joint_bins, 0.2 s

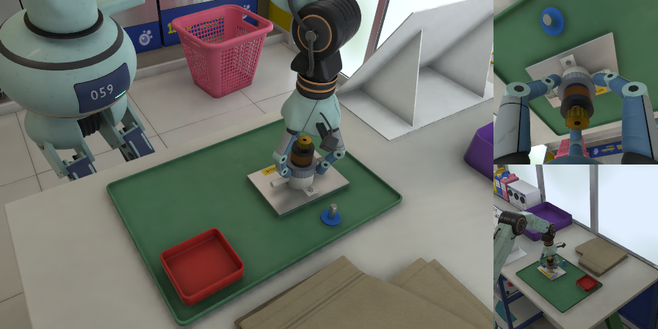R joints -5 45 78 -1 49 167, 574 52 60, -1 0 -100, -94 -33 1, 57, tips 0 -34 147, 32 19 146, -33 19 146. Torso joints 254. Camera 822 -419 531, -46 58 -68, 77 64 3

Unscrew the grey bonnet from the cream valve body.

128 128 128 128 128 128 66 128 134 126 118 123 125 138 122 125 128
